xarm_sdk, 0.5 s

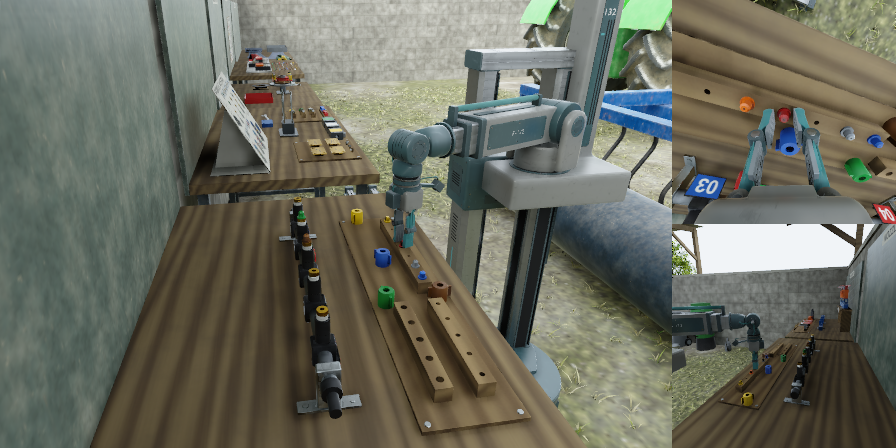R 248 -458 58, 0 0 -100, 94 34 0, 25. Camera 1237 -783 568, -90 15 -41, 16 99 -1
arm.set_servo_cartesian([247.6, -457.7, 58.0, -179.8, 0.0, 110.0])
arm.set_gripper_position(218)

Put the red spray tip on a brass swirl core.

arm.set_servo_cartesian([247.6, -457.6, 55.6, -180.2, -0.1, 110.0])
arm.set_gripper_position(76)
